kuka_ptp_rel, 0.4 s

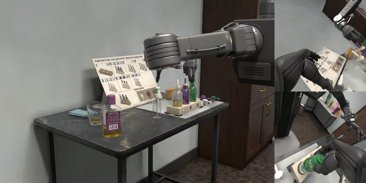R joints 92 50 -98 104 122 -66 -65, 441 -128 160, -1 -2 -100, -34 94 -2, 27, tips 13 18 104, 20 58 105, 5 58 105, -8 35 48, -19 35 43. L joints 78 76 -93 134 5 -17 76, 476 136 220, 47 -43 -77, -57 51 -64, 80, tips 13 7 104, 18 -86 105, 3 -85 106, -11 -86 103, -24 -86 87. Torso joints 657. Base. Camera -310 1153 397, 65 -73 -20, -75 -66 -1

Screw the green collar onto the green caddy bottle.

R: PTP_REL {A1 -0.38, A2 -0.05, A3 -0.14, A4 0.03, A5 -0.29, A6 0.37, A7 -0.11}
R: GRIP(13.0)
R: SET_thumb({thumb_x -0.1, thumb_y -2.6, thumb_z 0.9})
R: SET_index({index_x 0.7, index_y 1.8, index_z 0.7})
R: SET_middle({middle_x -0.1, middle_y 1.6, middle_z 1.0})
R: SET_ring({ring_x 0.0, ring_y -1.1, ring_z 2.3})
R: SET_little({little_x 0.7, little_y -0.8, little_z 1.5})
L: GRIP(79.8)
